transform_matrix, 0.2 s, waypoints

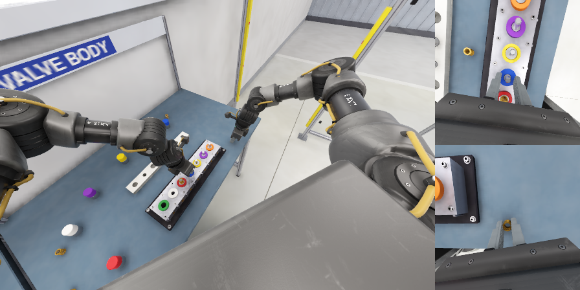R 545 -326 30, 19 19 -96, 71 -71 0, 16. L 444 -42 83, 14 -24 -96, -86 -50 0, 26. Base. Camera 118 -32 658, 54 -26 -80, -43 -90 0
right matrix: 0.680 0.708 0.193 0.545 0.681 -0.707 0.192 -0.326 0.273 0.001 -0.962 0.030; gripper: 0.016
left matrix: 0.483 -0.864 0.141 0.444 -0.830 -0.503 -0.239 -0.042 0.277 -0.001 -0.961 0.083; gripper: 0.026
base: 0.000 0.000 0.000

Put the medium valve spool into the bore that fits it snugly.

right matrix: 0.680 0.708 0.191 0.544 0.681 -0.707 0.192 -0.312 0.271 -0.001 -0.963 0.064; gripper: 0.000
left matrix: 0.484 -0.864 0.140 0.466 -0.830 -0.504 -0.238 -0.033 0.276 -0.001 -0.961 0.112
